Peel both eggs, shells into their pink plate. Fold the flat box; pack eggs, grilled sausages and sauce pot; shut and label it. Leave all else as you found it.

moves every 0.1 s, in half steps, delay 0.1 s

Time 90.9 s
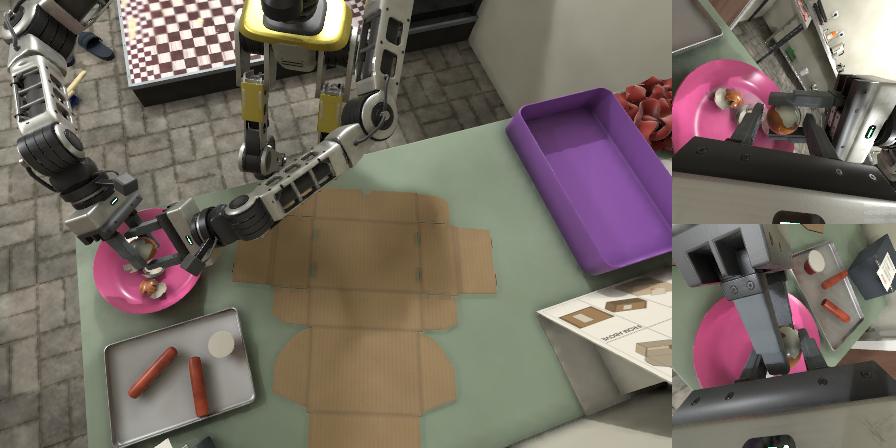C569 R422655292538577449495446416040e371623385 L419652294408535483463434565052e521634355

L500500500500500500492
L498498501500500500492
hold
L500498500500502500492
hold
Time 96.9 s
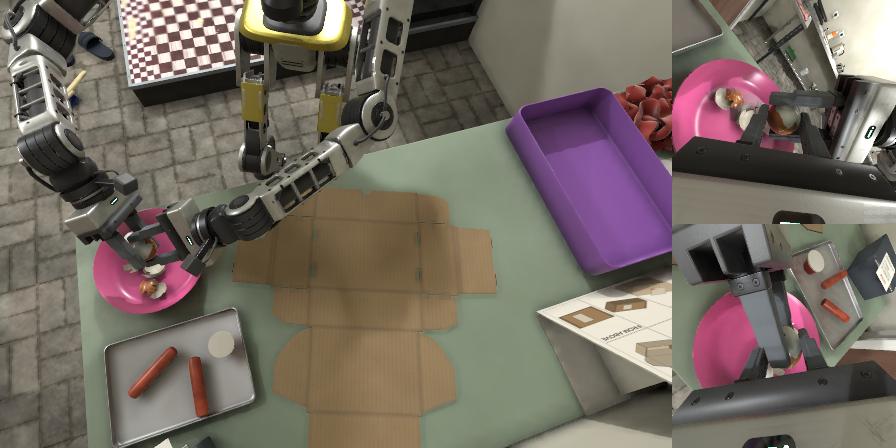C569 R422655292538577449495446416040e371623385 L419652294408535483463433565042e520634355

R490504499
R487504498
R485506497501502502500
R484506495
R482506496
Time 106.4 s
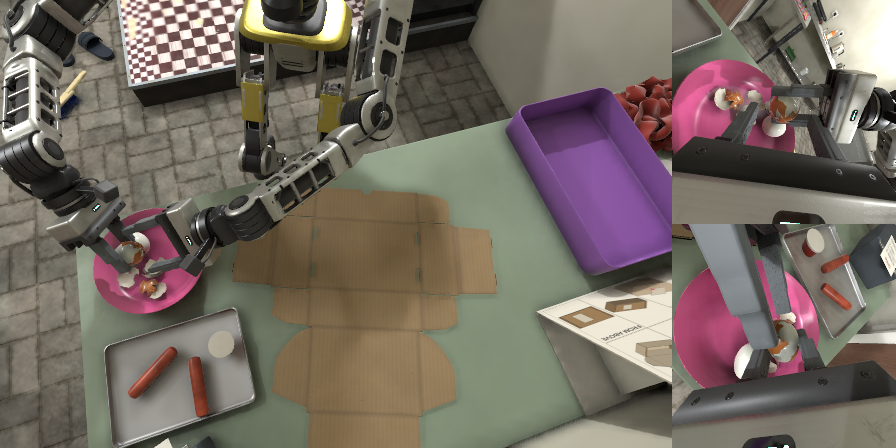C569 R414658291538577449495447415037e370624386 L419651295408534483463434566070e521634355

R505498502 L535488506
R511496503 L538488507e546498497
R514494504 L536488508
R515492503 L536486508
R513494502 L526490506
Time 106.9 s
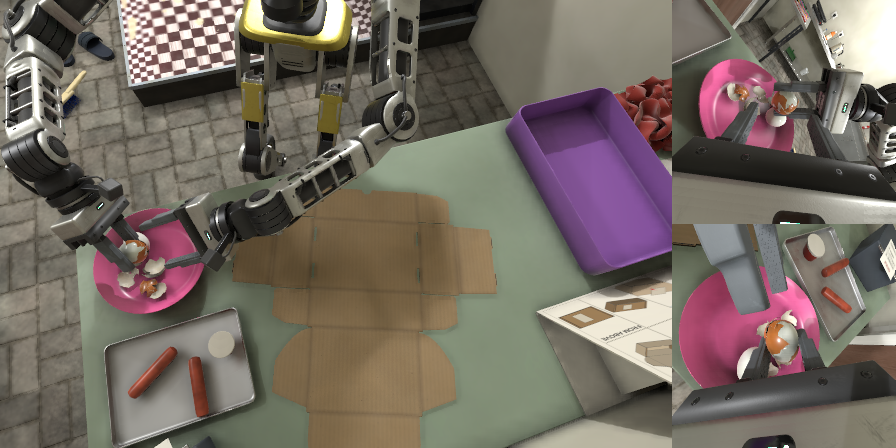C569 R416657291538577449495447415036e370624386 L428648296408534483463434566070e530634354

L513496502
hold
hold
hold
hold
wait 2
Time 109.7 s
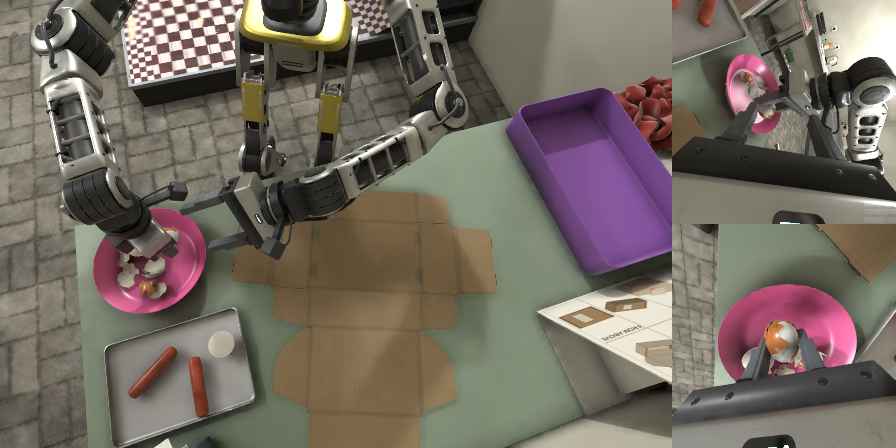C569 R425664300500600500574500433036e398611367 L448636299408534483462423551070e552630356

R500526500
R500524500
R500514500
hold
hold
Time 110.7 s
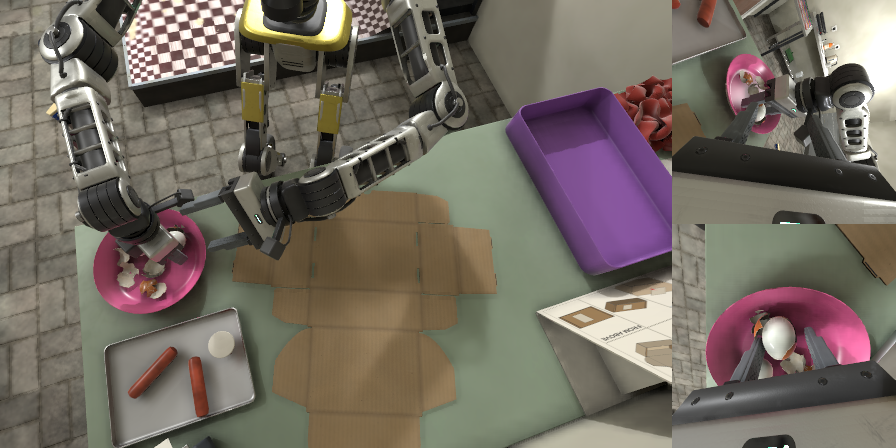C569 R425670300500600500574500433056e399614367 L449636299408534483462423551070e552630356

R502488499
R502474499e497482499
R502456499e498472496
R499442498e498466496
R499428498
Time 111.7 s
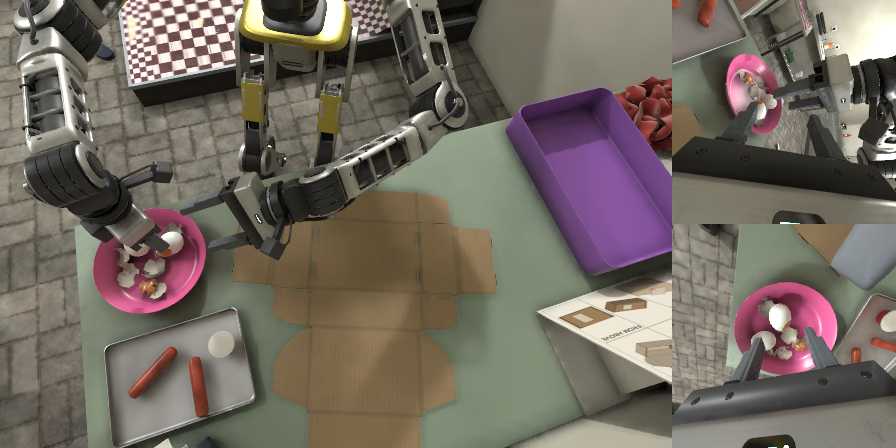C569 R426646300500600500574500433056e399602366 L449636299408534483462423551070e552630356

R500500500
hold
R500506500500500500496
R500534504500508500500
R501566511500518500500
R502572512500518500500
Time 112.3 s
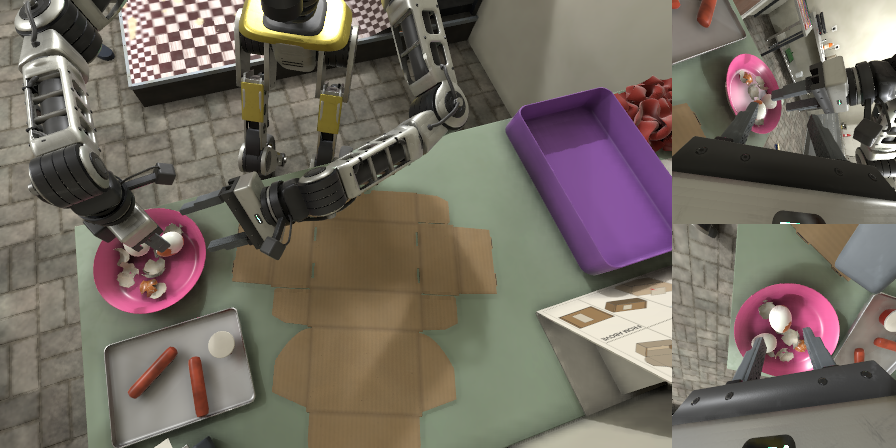C569 R426651301500600500572500430052e398603366 L449636299408534483462423551070e552630356

R503560510500514500500
R502548504500508500500
R501540502500504500500
R501536502
R501532502
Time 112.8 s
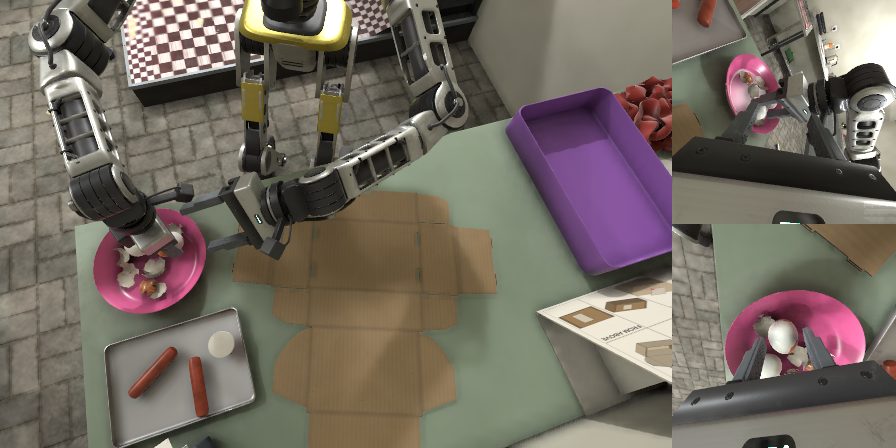C569 R426666302500600500565500424052e396613368 L449636299408534483462423551070e552630356

R500520500
hold
R500500500
hold
R500500500500500500481
hold
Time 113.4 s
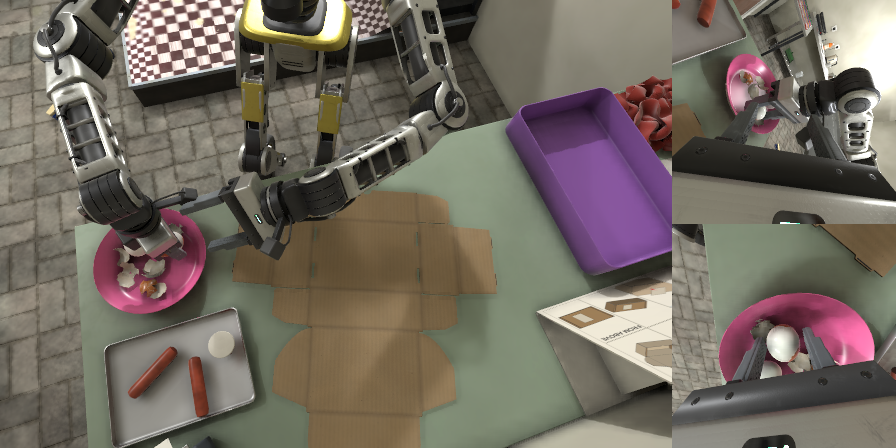C569 R426668302500600500565500424041e396614368 L449636299408534483462423551070e552630356

hold
hold
hold
hold
hold
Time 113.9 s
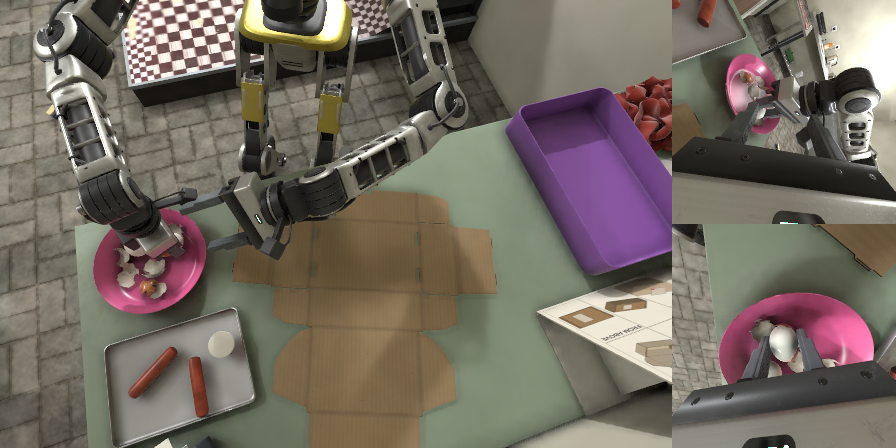C569 R426668302500600500565500424036e396614368 L449636299408534483462423551070e552630356

hold
R498500501
hold
R500502500
hold
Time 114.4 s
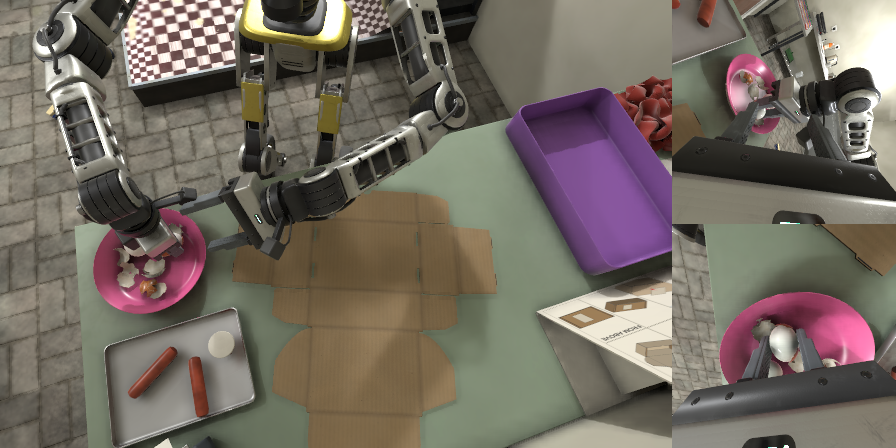C569 R426668303500600500565500424035e396614368 L448636299408534483462423551070e552630356

hold
hold
hold
R500456500499502498500 L483512498500500500486
R498418496496508493500e480456502 L467522493
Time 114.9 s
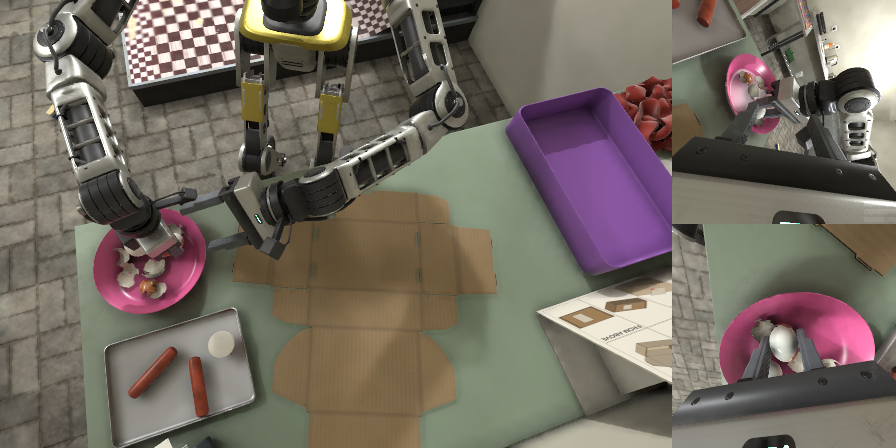C569 R426668303500600500565500424035e396614368 L448636299408534483462423551070e552630356

R493426488483524477500e448476517 L458526493
R488464479472542461500e422516536 L458524493
R486486474466552450500e411540551 L458526493
R486488471465554448500e419542556 L459526493
R486488471465554448500 L459526493
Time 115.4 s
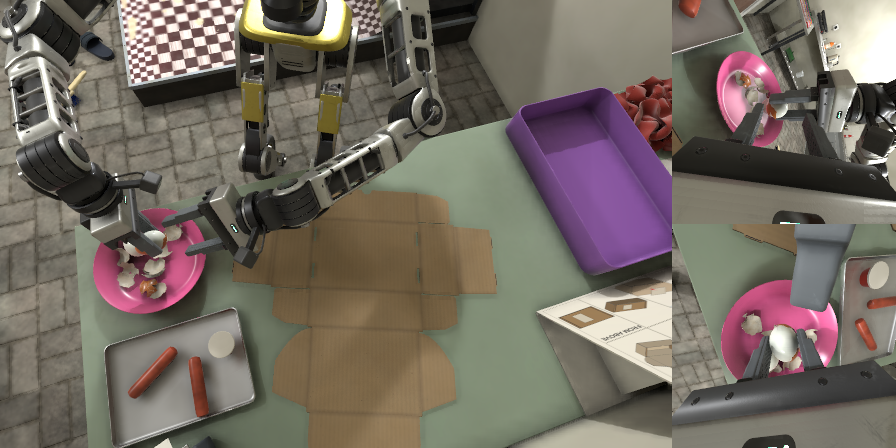C569 R424655298525594475533467412035e382613375 L437643298407534483462423551056e543632355

R484488475467550452500 L462524493
R490492485478532469500 L476516497
R497496495
hold
L502500499
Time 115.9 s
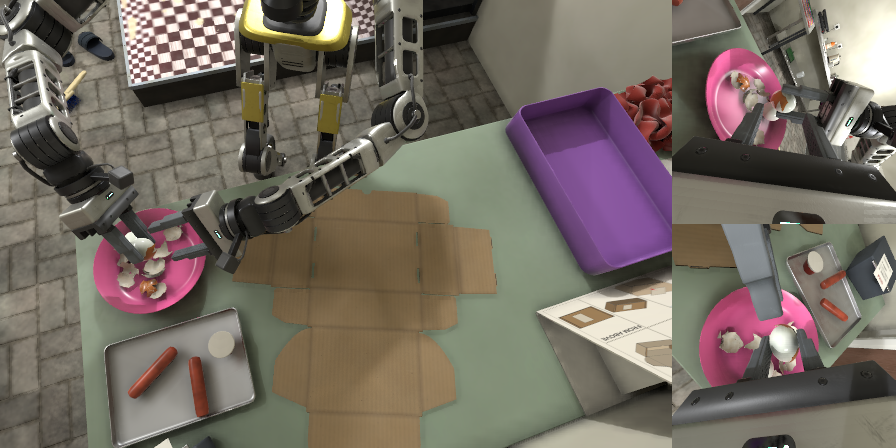C569 R421653294538577448495446416035e370622386 L431647297407534483462423551056e535634355

R500502500500500500500 L499500498504498500500
R500500500495502498500 L499500498535488506500
R500500500492502498500 L497500499567476514500
R499500498490504499500 L498500501582468517500
R499500498490504499500 L498500501587468517500
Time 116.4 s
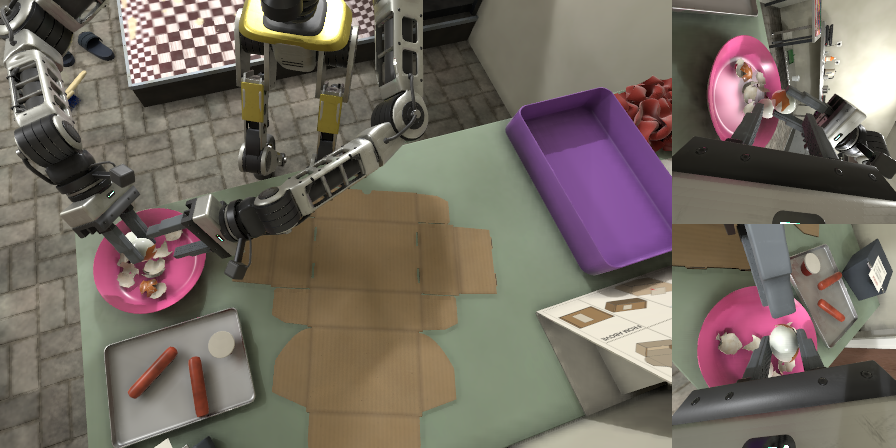C569 R421653293538575445494443418035e369623387 L431647296408534483463409519056e535634354

R500500500489504497500 L498500501587468517500e505484493
R500498500489504497500 L497500499587468517500
R499500498489504497500 L499498498587468517500
R499498498488504500500 L502500499587468517500
R500500500493502499500 L500500500585468517500
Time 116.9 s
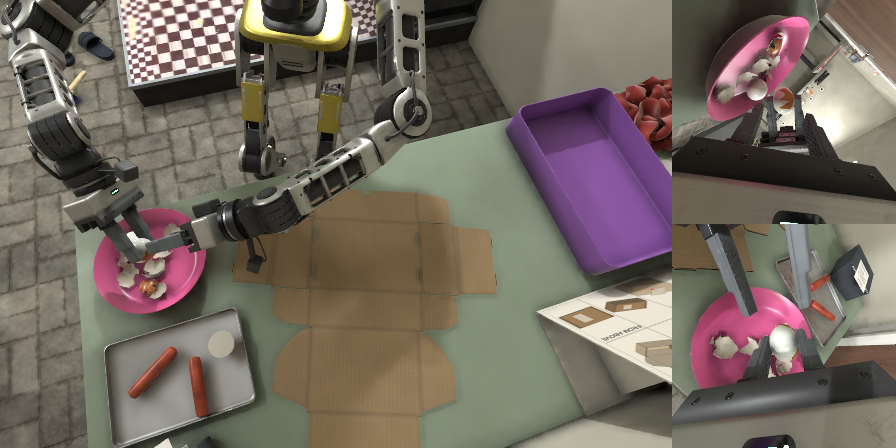C569 R421653293536567436489434425035e366625391 L430647296408534483485428433056e536630353

L500498500585468517500
L498500501587468517500e502480492
L497500499586468515500
L497502499586468515500
L496502500587468517500
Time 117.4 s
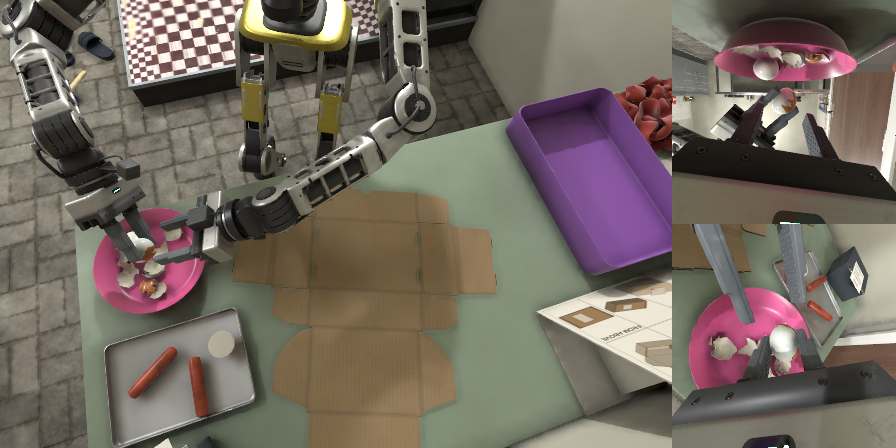C569 R421653293537566435489434426035e366625391 L430647296408535483514489402056e536627352

L495502498585468517500
L495502498579470516500
L497502499551480511500
hold
hold
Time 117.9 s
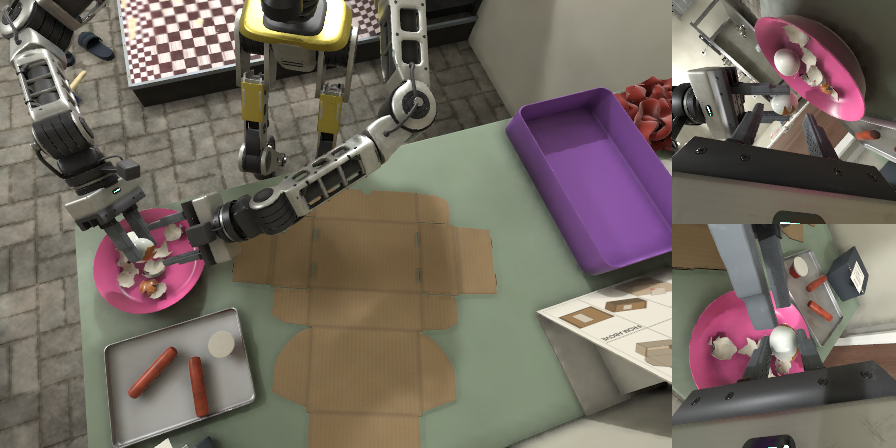C569 R421653293537567435489434426035e366626391 L429648296408534483533550420056e536624351

hold
L480506497
L463512495
L459514495
L467512493
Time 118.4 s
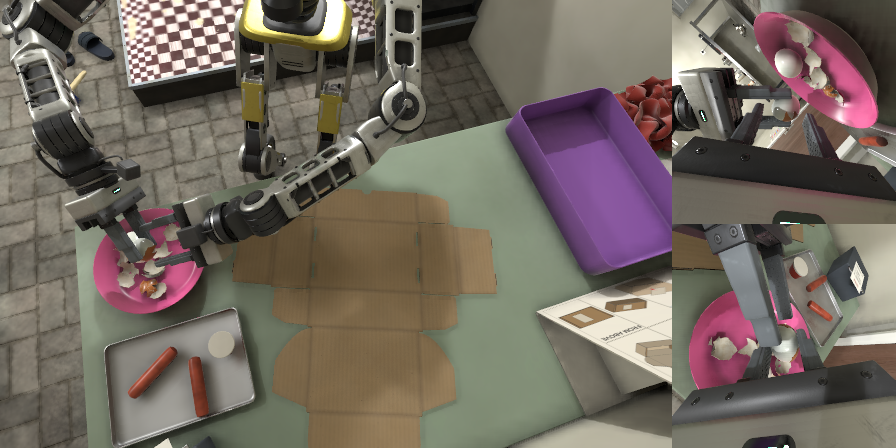C569 R421653293537567435489434426035e366626391 L423650295407534483533550420056e529625351

L474512494
L477510496
L487506498
L495502498
hold
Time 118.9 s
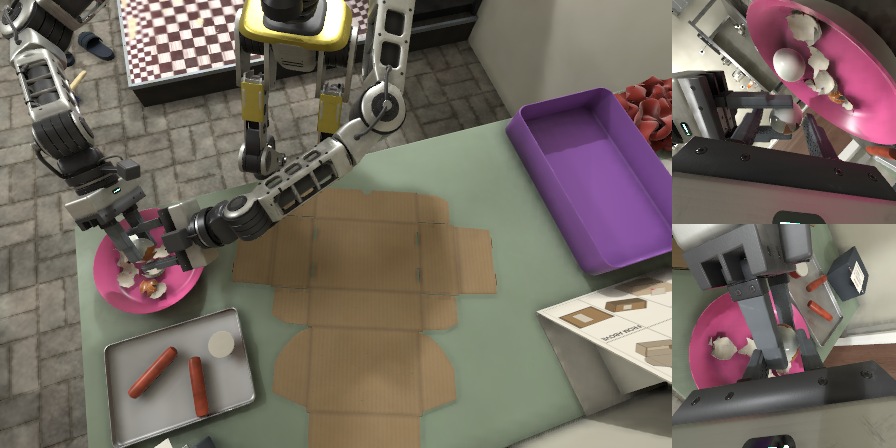C569 R421653293537566435489434426035e366626391 L418652294408534483533550420056e523626352

L500500500
L500500500502500499477
L500498500
L500498500500500500500
hold
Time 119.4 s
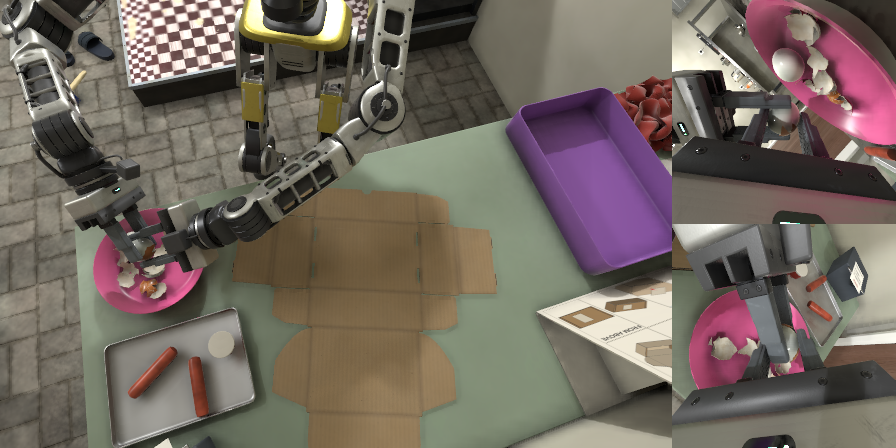C569 R421652293537566435489433426036e366625391 L418652294408535483533550420039e523626352

hold
hold
hold
hold
L500498500500500500507
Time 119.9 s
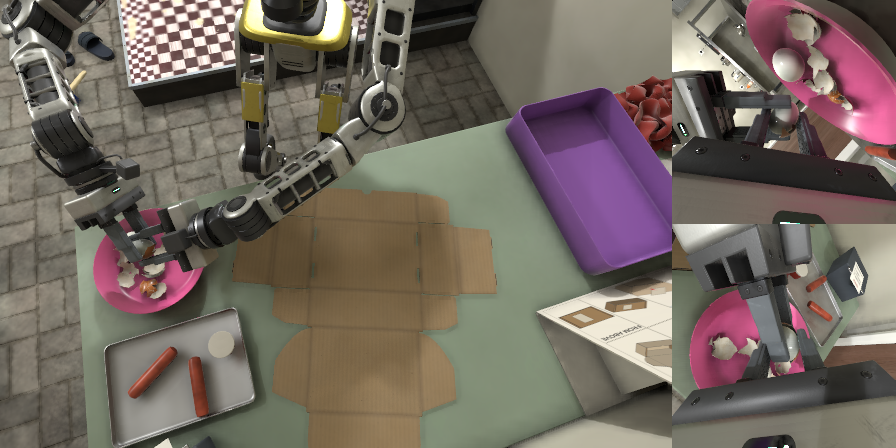C569 R421652293537566435489434426036e366625391 L418652294408535483533550420035e523626352

hold
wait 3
L501500502
hold
hold
R499502498500500500514
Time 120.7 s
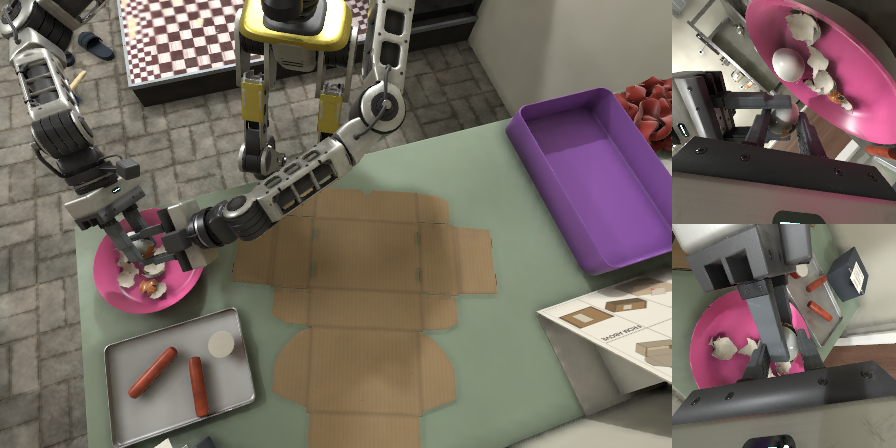C569 R421652293537567435489434426036e366625391 L418652294408535483533550420035e523626352

hold
hold
hold
R497500499496502500500
R491502496487506498500
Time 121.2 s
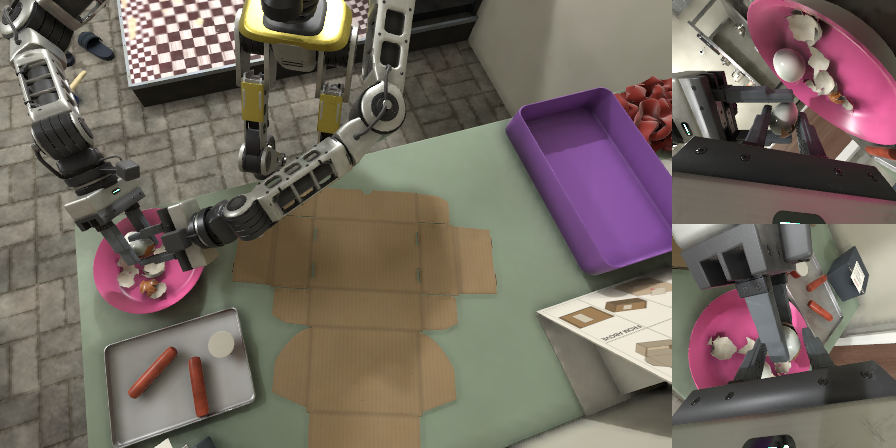C569 R421653293536566434489433427050e366626392 L418652294408534483533550420035e523626352

R484504495479508495500
R481506494477508495500
R486504496482506496500
hold
R499500498
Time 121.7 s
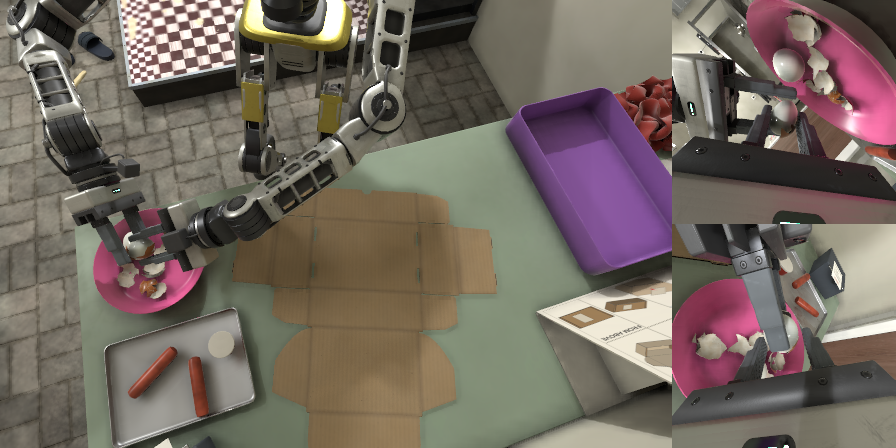C569 R418654292534554423483423438050e364629397 L418652294408535483533550420035e523626352

hold
hold
R500500500500500500481
hold
hold
hold
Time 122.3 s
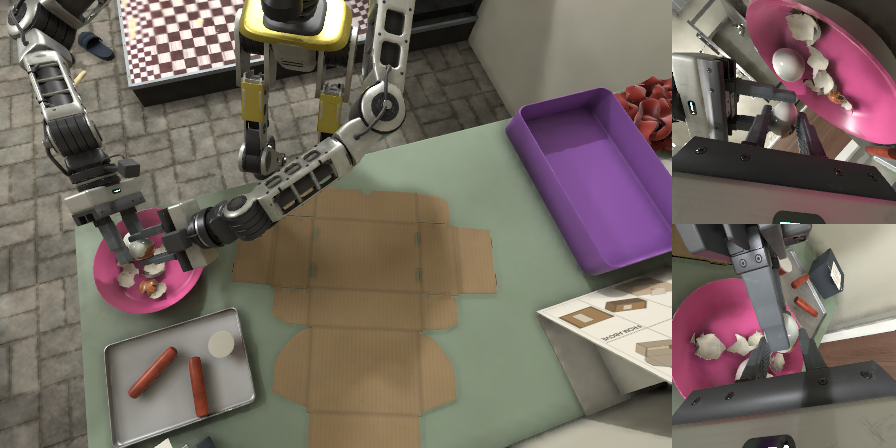C569 R418654292534554423483423438037e364630397 L418652294408535483533550420036e523626352

hold
hold
R497500499
R497502499500500500505
R495502498
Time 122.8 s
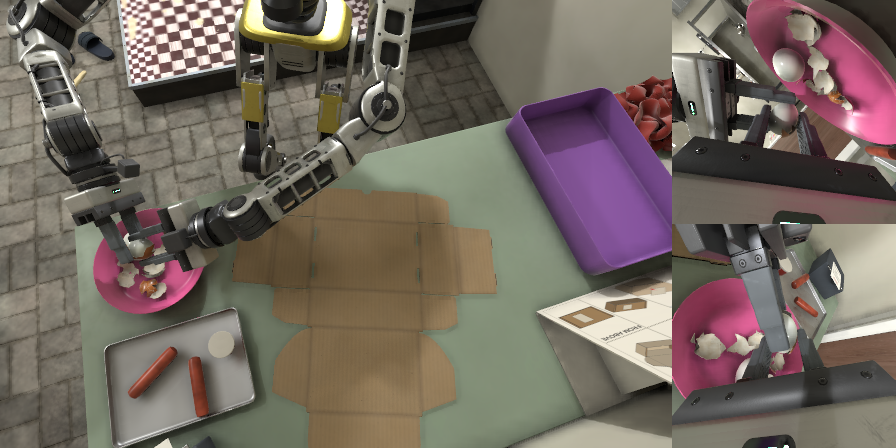C569 R418654292535554423483423438035e364630397 L418652294408535483533550420036e523626352

R493504499
R490504499
R487504498
R486506496
R486506496
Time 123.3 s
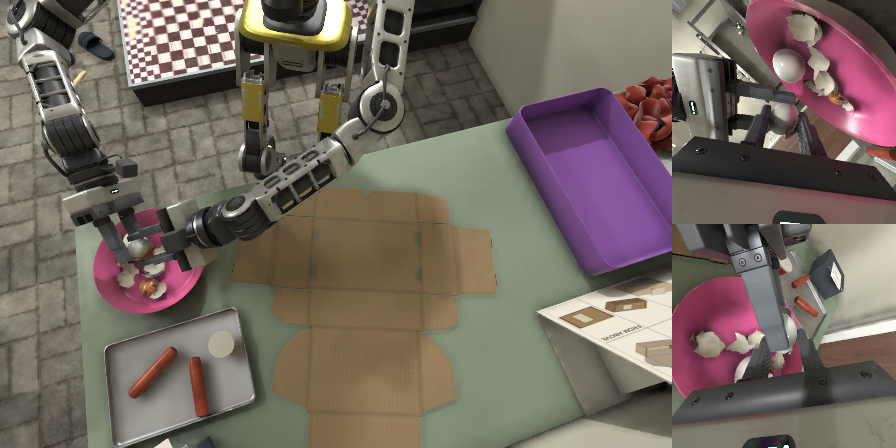C569 R417654292535554423483423438035e363630397 L418652294408535483533550420036e522626352

hold
hold
R493504499
hold
hold
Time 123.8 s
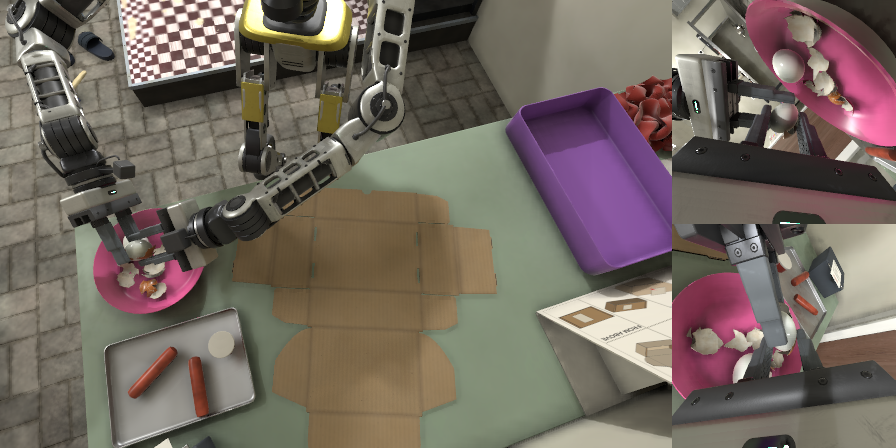C569 R416654291535554423483423438033e363629397 L418652295408535483533550420035e522626352

R500500500500500500500
hold
hold
R500500500
hold
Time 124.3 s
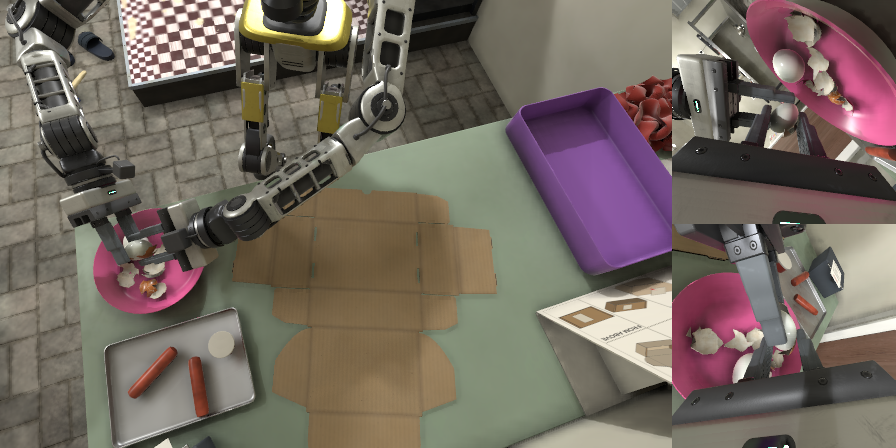C569 R416654291535554423483423438033e363629397 L418652295408535483533550420035e523626352

hold
hold
hold
hold
R500500500500500500527
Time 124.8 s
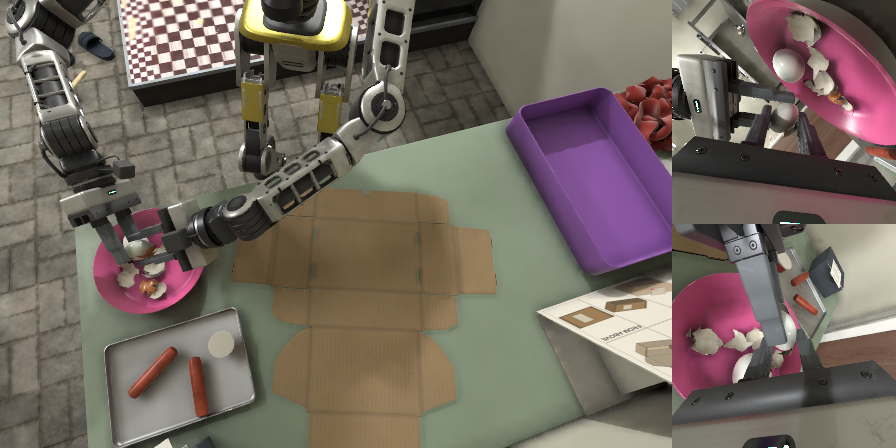C569 R416654291535554423483423438033e363629397 L418652294408535483533550420035e523626352

hold
hold
hold
hold
hold
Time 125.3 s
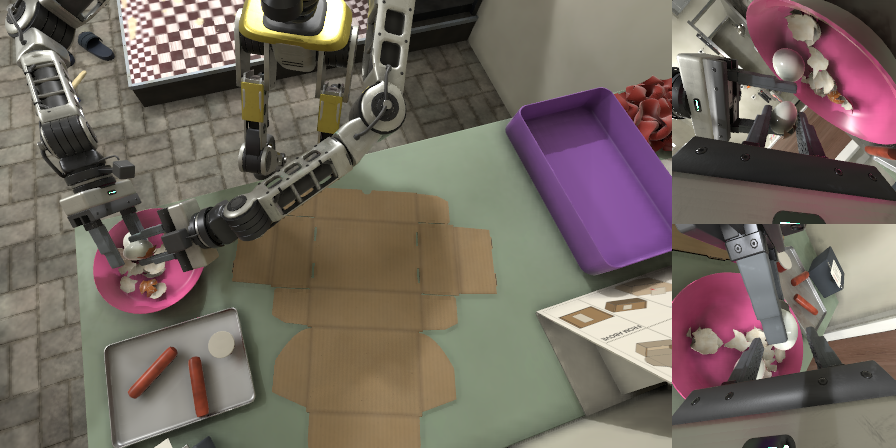C569 R416654291535554423483423438060e363629397 L418652294408535483533550420034e523626352

R503500501
R508498502500502500500
R515496503
R520494503
R517494502
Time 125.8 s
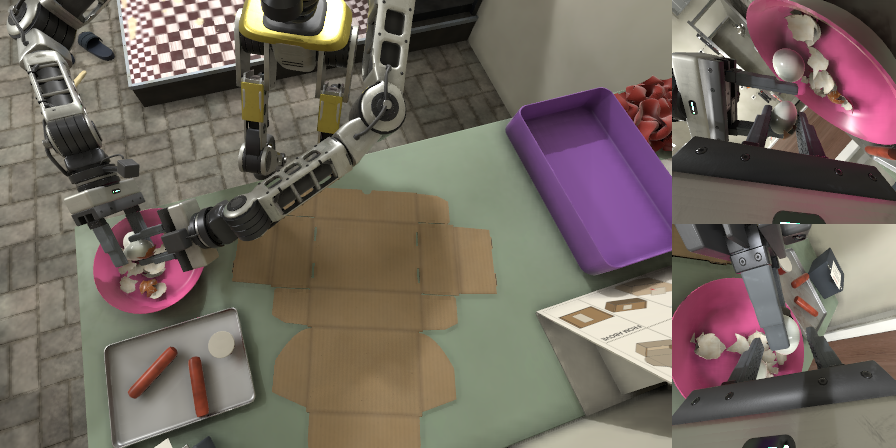C569 R418654292534554423482423438060e364630397 L418652294408535483533550420034e523626352

hold
hold
hold
R500500500500500500473
hold
hold
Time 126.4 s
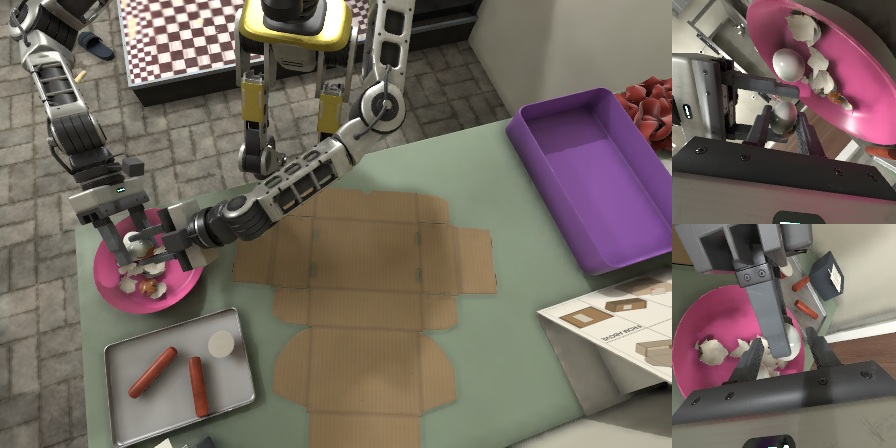C569 R420653292534554423482423438040e364630396 L418652294408535483533550420034e523626352

hold
hold
hold
hold
hold
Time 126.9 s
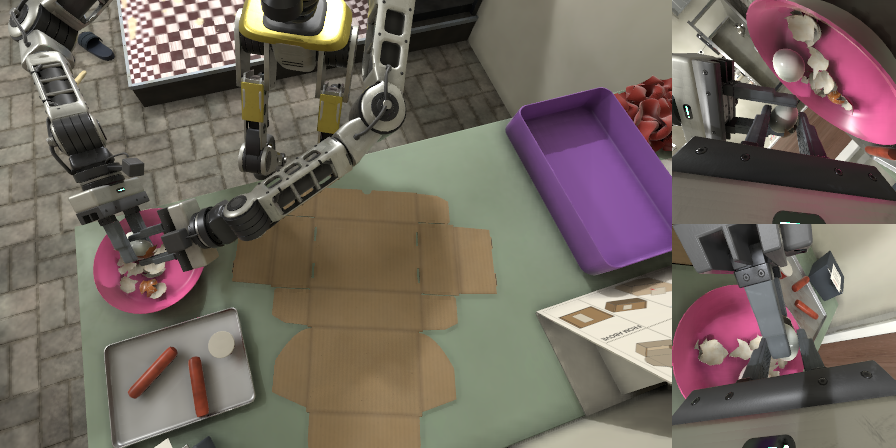C569 R420653292534554423482423438036e364630396 L418652294408535483533550420035e523626352

hold
hold
hold
hold
L500498500500500500535
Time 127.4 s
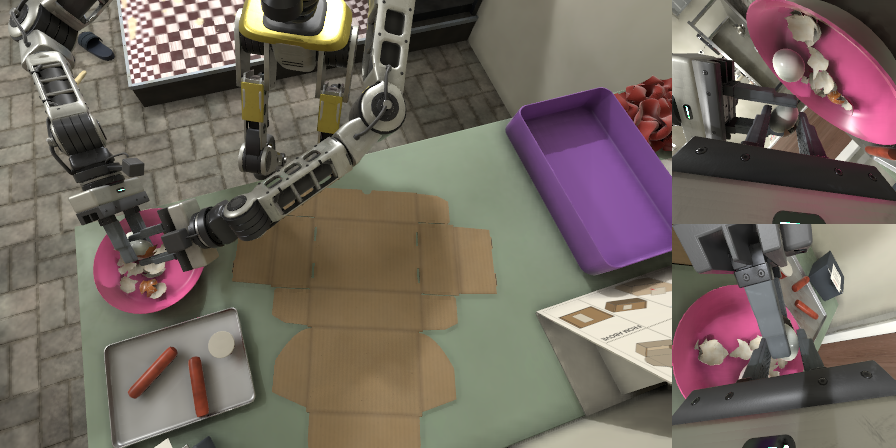C569 R420653292534554423482423438036e364630396 L418652294408535483533550420035e523626352

hold
hold
L500502500
hold
hold
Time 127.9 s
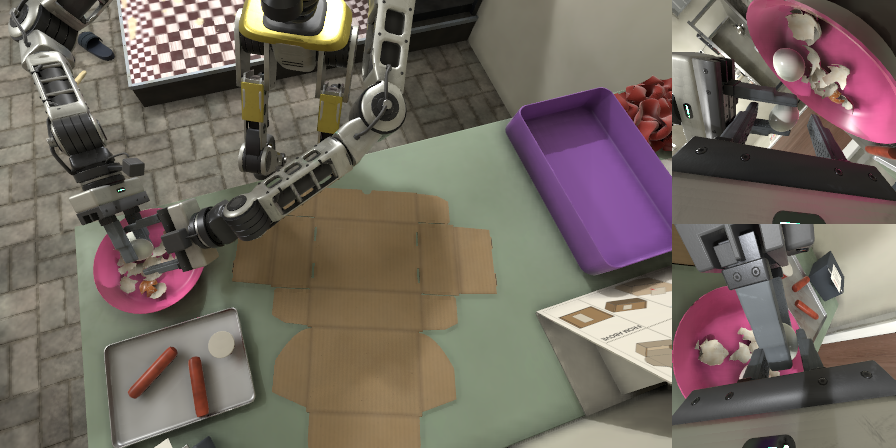C569 R420653292534554423482423438034e364630396 L418652294408535483533550420070e523626351

R498500501 L508496502
L523492504
L534488504
L536486508
L537486509
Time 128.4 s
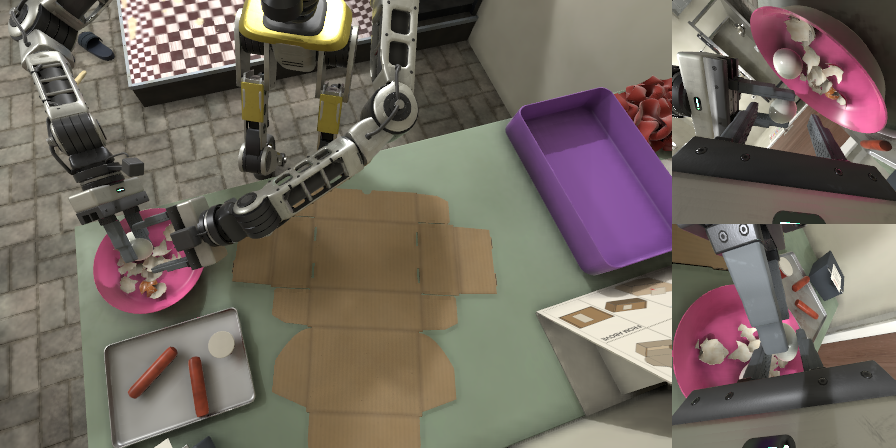C569 R420653292534554423482423438034e364630396 L424649295408535483533550420070e530625351

L536486508
L528488505
L514494504
hold
L500500500
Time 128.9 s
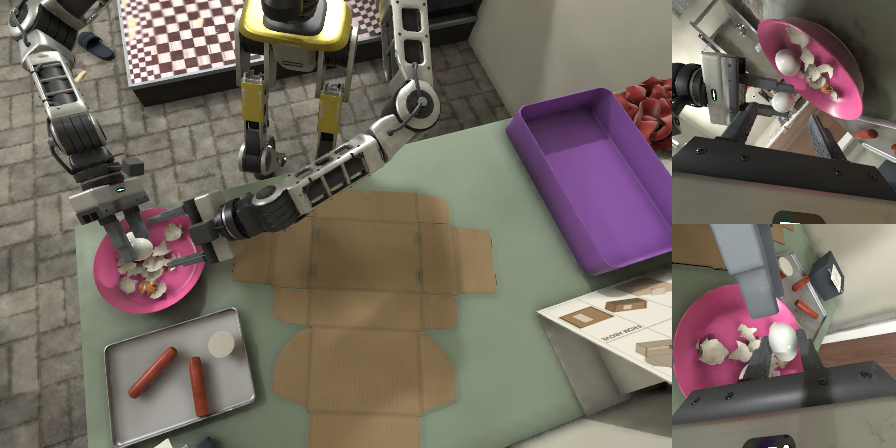C569 R419653292534554423482423438034e364630396 L430647297408535483533550420070e537624351

hold
R507502496515510503500 L504496500482508496500
R517508489541526505500 L513490502447520490500
R524510482560540506500 L522486502423528485500
R527512483567544506500 L523484504416532484500
R526510488563542507500 L521484505419530485500e521504505
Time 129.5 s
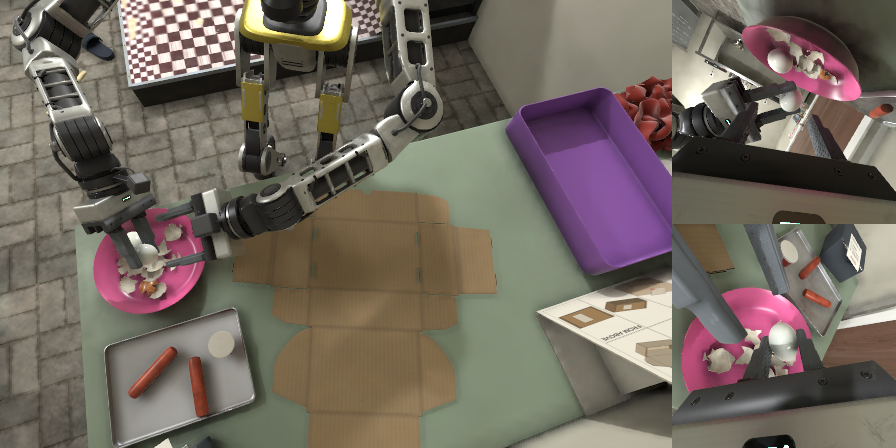C569 R422655290521573435473440425034e372627386 L432645297408535483525519405070e539625352

R523506492556538506500 L518486504427528487500e518502504
R522506495551534506500 L517486502433526486500
R519520497543526504500 L518486504431526486500
R512538498531520503500 L521484505422530486500
R502550499518512504500 L517478511414534485500
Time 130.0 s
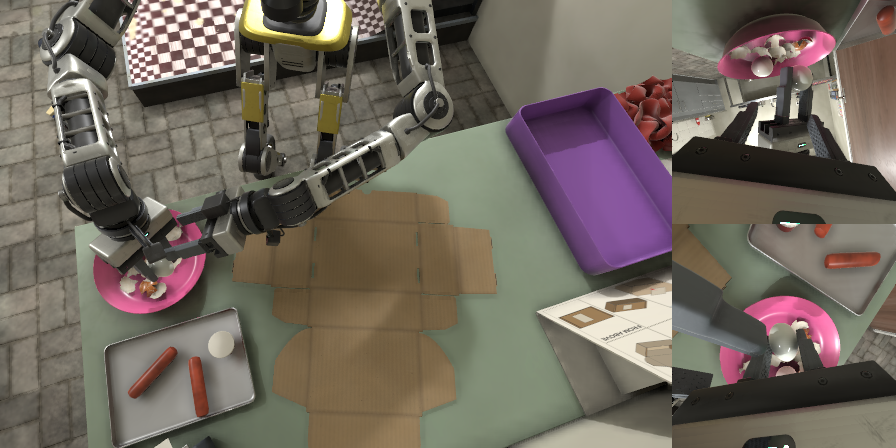C569 R429657287503597475448480417034e399615367 L438642297408535482499452412071e544627353

R489562497 L510460522411538487500
R483570498 L507448530406542490500
R485574501 L510434522400542493500e524500507
R500526500505504504500 L531486506409534484500e524506510
R496508502 L528484505412534484500e521506509
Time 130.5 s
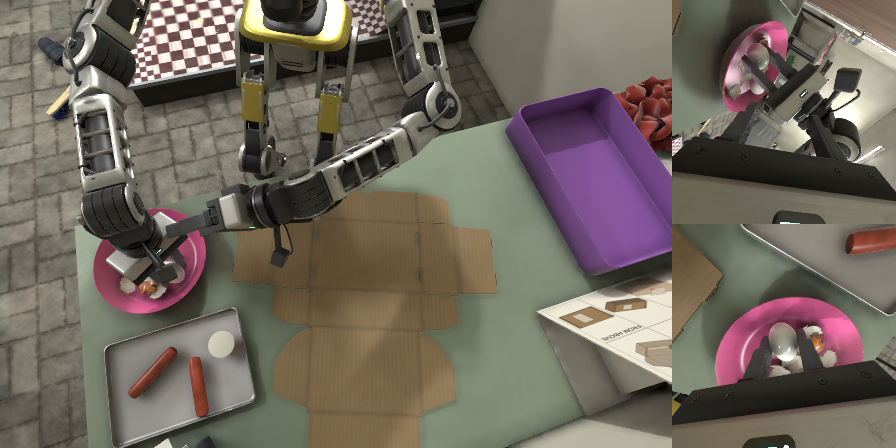C569 R430669287501598482445486418034e407617366 L445637299408535483468407483070e550629355

L524488507413534483500e519508510
L525488504416532484500e516508509
L518490504442522490500e511506508
L508498502475510496500
L500500500
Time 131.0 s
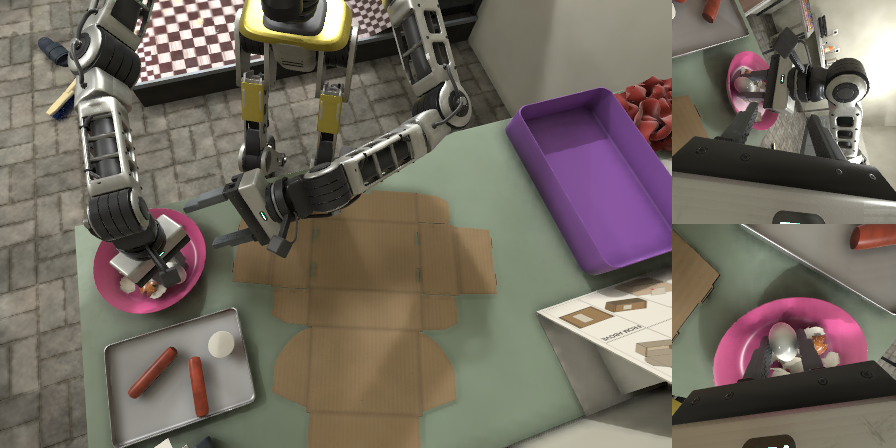C569 R429669287500599483444486418034e408617366 L451635300408534483462422549070e554630357

hold
hold
hold
R500500500500500500520 L500500500500500500460
L500500500500500500460
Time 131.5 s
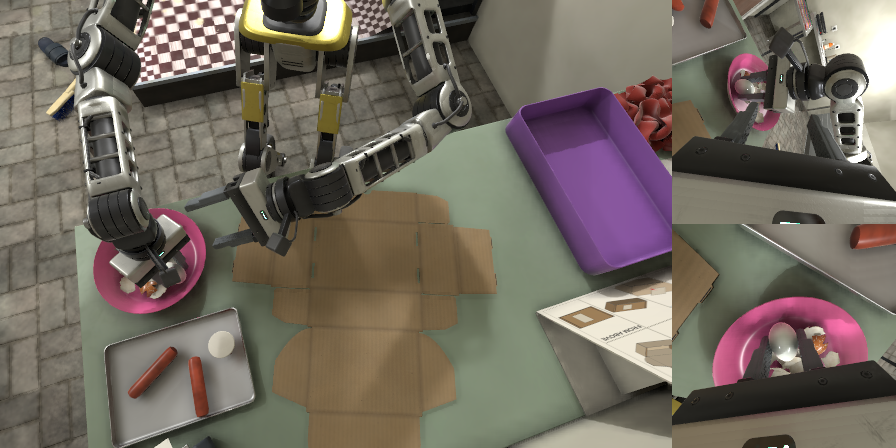C569 R429669287500599483444486418046e408617366 L451635300408534483462423551059e554630357

L500500500500500500460
L500500500500500500470
hold
hold
R500484500 L516502505502496492500
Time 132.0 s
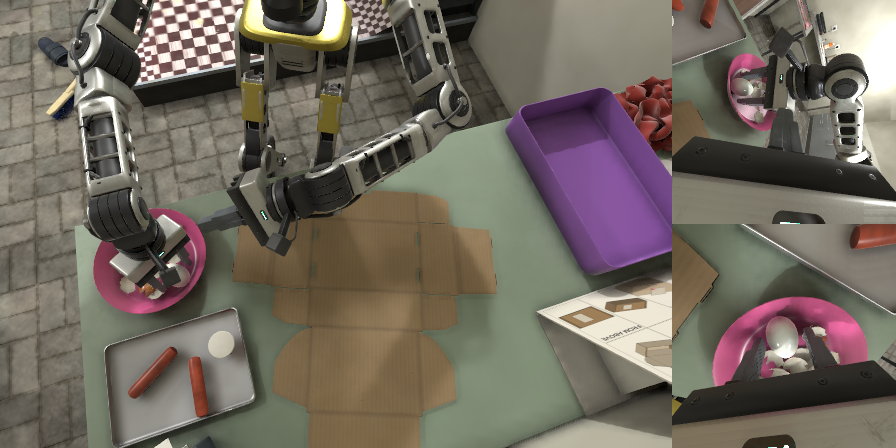C569 R429669287500599483444486418054e408617366 L451635300408534483462423551000e554630357

R500442500 L555508518504488470500
R497410506499506498500 L591510530504480452500
R489408526495518496500 L605512534503478443500
R479430546494530494500e421496518 L604512532506478444500
R470456566494544489500 L599510530507478446500
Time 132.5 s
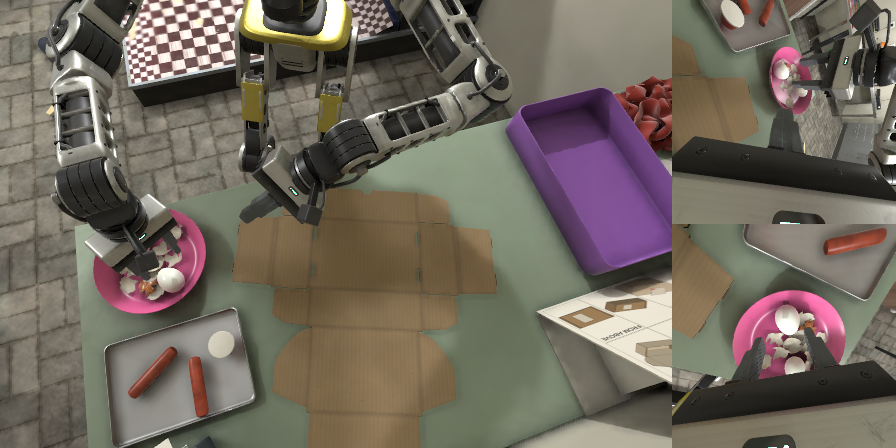C569 R428652291501598480437485424054e402612366 L470637306428564472431441542000e567619359

R466474580493554488500 L599510530508478448500
R462482589492562486500 L601510534507478446500e525452512
R460480593491564484500 L607508537506478444500e516452509
R456480595490566485500 L612506539507478442500
R454480596490566485500e423504563 L606506536506478444500
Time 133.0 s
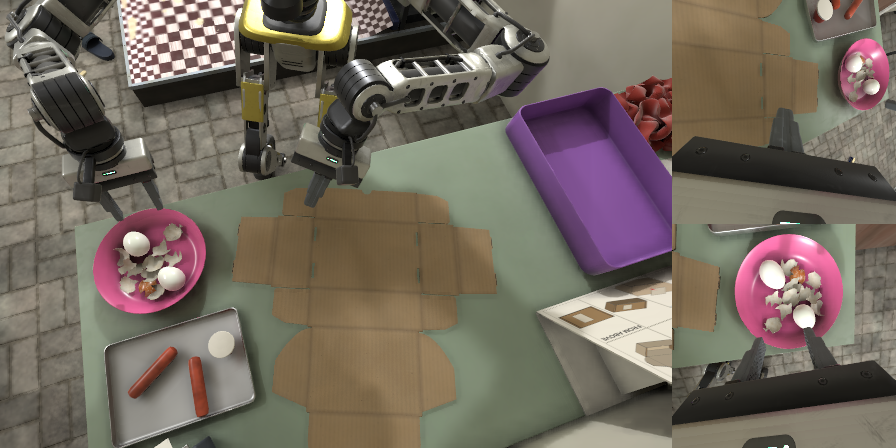C569 R417644315499596470404491473054e374620381 L500639316478591465403485520000e576604364

R454480596491566484500e424480565 L565504524505486463500
R459482591492562486500e433476564 L525500509
R475490559497540490500e461488542
Re489496513 L500502500
R501502502
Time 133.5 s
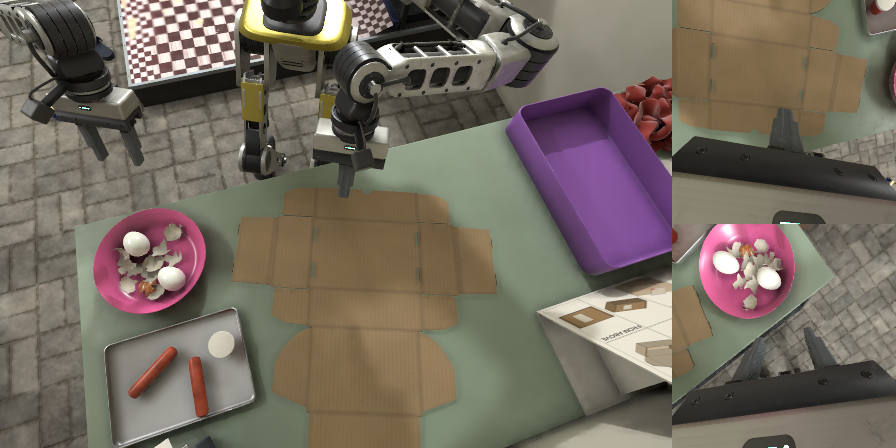C569 R409640333495594466401500514054e361616394 L509639318495594466401500514000e577602364

hold
R500500500500500500500 B500500501
B501500508
B504500522
B507500538
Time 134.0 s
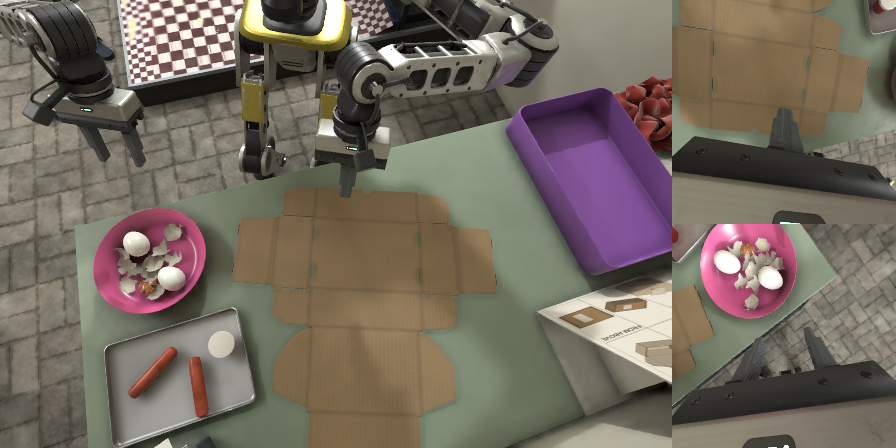C569 R412640330496594466401500512054e362616390 L512640319496594466401500511000e579602366

R504502498 L502500499 B509500552
L503500501 B510501563
B511501570
B512501572
B511501570
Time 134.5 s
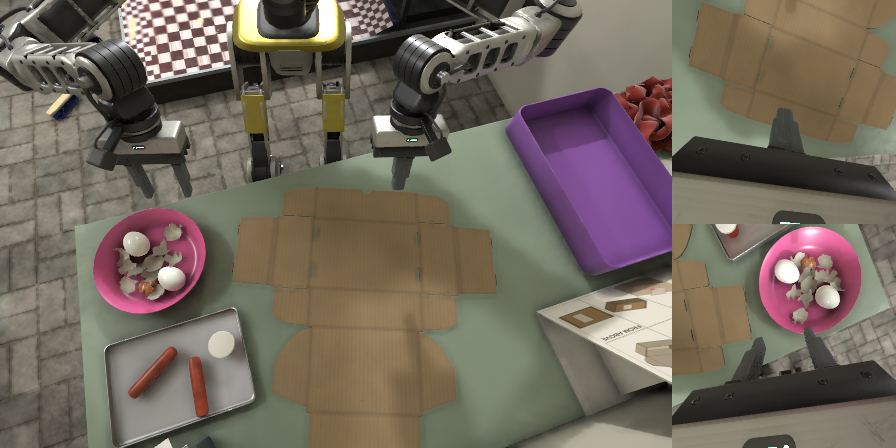C569 R436640315503594466400499491054e373616367 L536640324503594466400500491000e590602381

L500500500 B510501564
B509500555
B507500542
L497500499 B505500527
R498498501 L497500499 B502500512
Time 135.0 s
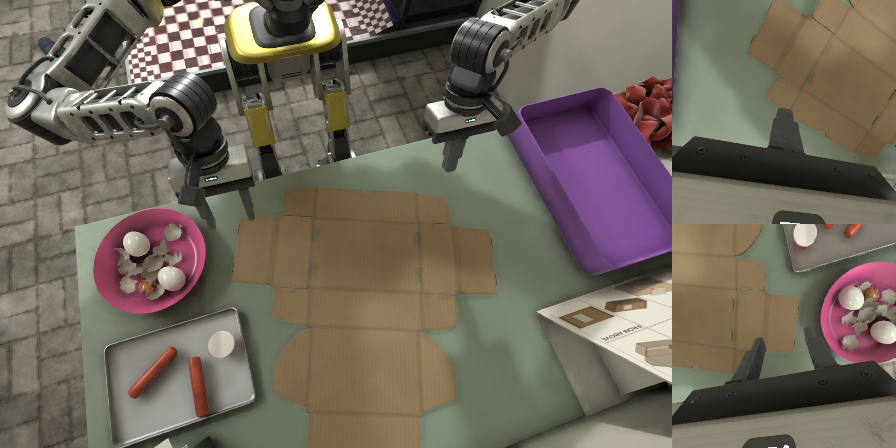C569 R463640304509594467404499471054e392616341 L559640334510594467404500471000e601602403

hold
R496500500
hold
hold
L499500498
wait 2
